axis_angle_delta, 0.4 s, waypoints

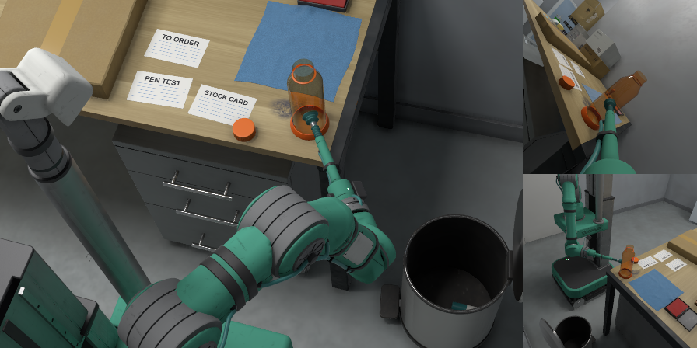R 98 621 832, -56 83 0, 43 30 85, 0. Camera 426 -211 2265, -23 42 -88, 95 29 -11

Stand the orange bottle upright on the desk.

position: 0.0 0.1 -0.1; rotation: -0.87 0.28 0.40 0.2; gripper: 4.0
